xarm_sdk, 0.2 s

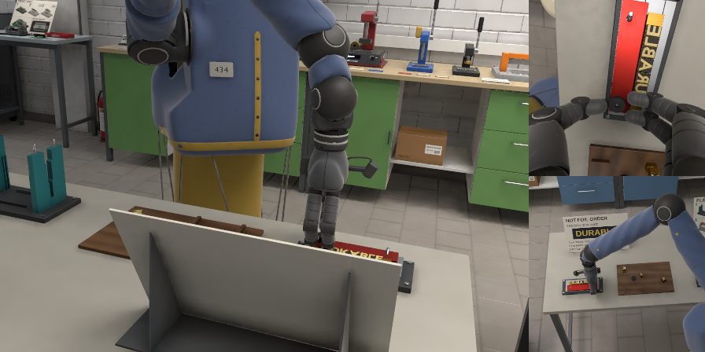R 788 27 919, 0 1 -100, 87 -49 0, 28, tips 0 -26 158, 15 24 160, -15 24 160. Base. Camera 1599 -322 1358, -90 26 -35, 26 97 4
arm.set_servo_cartesian([787.9, 27.4, 919.2, -179.8, -0.6, 60.9])
arm.set_gripper_position(157)
arm.move_thumb(0.0, -26.3, 158.5)
arm.move_index(15.2, 24.3, 160.4)
arm.move_middle(-15.2, 24.4, 160.1)
base.move(0.0, 0.0, 0.0)

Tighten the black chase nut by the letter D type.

arm.set_servo_cartesian([787.8, 27.9, 919.6, -179.9, -0.6, 60.6])
arm.set_gripper_position(158)
arm.move_thumb(0.0, -26.6, 158.7)
arm.move_index(15.2, 24.4, 160.3)
arm.move_middle(-15.2, 24.5, 160.0)
